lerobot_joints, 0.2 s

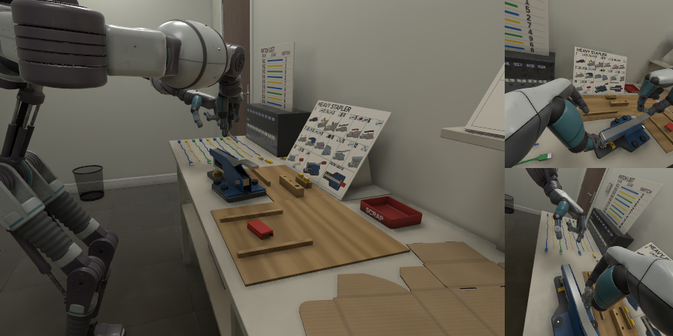R joints 102 60 -83 119 96 -53 -10, 598 -122 198, -10 7 -99, 41 91 2, 1, tips 22 43 153, 24 74 155, 9 55 79. L joints 92 69 -90 142 22 -47 121, 545 83 191, 11 -69 -71, -99 -16 0, 34, tips 21 -20 153, 21 -95 154, 9 -55 93. Torso joints 469. Camera 534 -1143 385, 14 95 -30, 99 -14 0
{"right_j1.pos": 101.9, "right_j2.pos": 60.0, "right_j3.pos": -82.8, "right_j4.pos": 118.6, "right_j5.pos": 95.8, "right_j6.pos": -52.9, "right_j7.pos": -10.0, "right_grip.pos": 1, "right_thumb_x.pos": 21.5, "right_thumb_y.pos": 42.8, "right_thumb_z.pos": 153.1, "right_index_x.pos": 24.0, "right_index_y.pos": 73.8, "right_index_z.pos": 154.7, "right_middle_x.pos": 8.6, "right_middle_y.pos": 55.0, "right_middle_z.pos": 79.4, "left_j1.pos": 91.8, "left_j2.pos": 68.9, "left_j3.pos": -89.7, "left_j4.pos": 142.3, "left_j5.pos": 21.5, "left_j6.pos": -47.2, "left_j7.pos": 121.1, "left_grip.pos": 29, "left_thumb_x.pos": 21.1, "left_thumb_y.pos": -20.3, "left_thumb_z.pos": 153.3, "left_index_x.pos": 21.4, "left_index_y.pos": -95.3, "left_index_z.pos": 154.5, "left_middle_x.pos": 8.6, "left_middle_y.pos": -54.6, "left_middle_z.pos": 93.1, "t1.pos": 468.5}

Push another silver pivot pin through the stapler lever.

{"right_j1.pos": 102.1, "right_j2.pos": 61.1, "right_j3.pos": -84.3, "right_j4.pos": 122.8, "right_j5.pos": 94.0, "right_j6.pos": -49.5, "right_j7.pos": -15.1, "right_grip.pos": 0, "right_thumb_x.pos": 22.6, "right_thumb_y.pos": 50.8, "right_thumb_z.pos": 151.0, "right_index_x.pos": 25.1, "right_index_y.pos": 66.1, "right_index_z.pos": 152.5, "right_middle_x.pos": 8.5, "right_middle_y.pos": 55.0, "right_middle_z.pos": 80.1, "left_j1.pos": 92.3, "left_j2.pos": 69.0, "left_j3.pos": -89.5, "left_j4.pos": 142.5, "left_j5.pos": 21.9, "left_j6.pos": -47.4, "left_j7.pos": 121.0, "left_grip.pos": 29, "left_thumb_x.pos": 21.2, "left_thumb_y.pos": -20.0, "left_thumb_z.pos": 153.3, "left_index_x.pos": 20.8, "left_index_y.pos": -95.8, "left_index_z.pos": 154.4, "left_middle_x.pos": 8.6, "left_middle_y.pos": -54.5, "left_middle_z.pos": 93.1, "t1.pos": 466.2}
